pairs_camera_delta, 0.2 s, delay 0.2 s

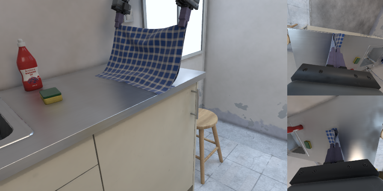R -138 -376 1085, -20 97 12, 69 5 73, 3. L 157 -284 807, -20 97 11, -68 -6 -73, 3. Base. Camera 1203, -7 -92 -38

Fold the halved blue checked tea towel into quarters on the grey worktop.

R: position x=+0 y=+0 z=+0 grip=+3 | L: position x=+0 y=+0 z=+0 grip=+3 | base forward=-100 left=-72 turn_left=+0.0
